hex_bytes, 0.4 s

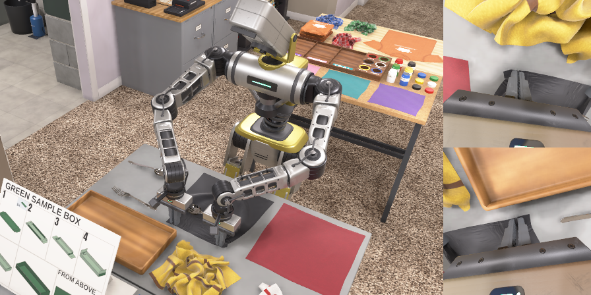R -104 1119 1091, 0 100 0, -87 0 50, 7. L 50 1119 1003, 0 100 -1, -87 0 50, 2. Base. Camera 1952, 3 59 80, 100 -5 0

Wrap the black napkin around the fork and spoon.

79D8006E57F18377FDF267AD8046F27F9838800FFF800800800
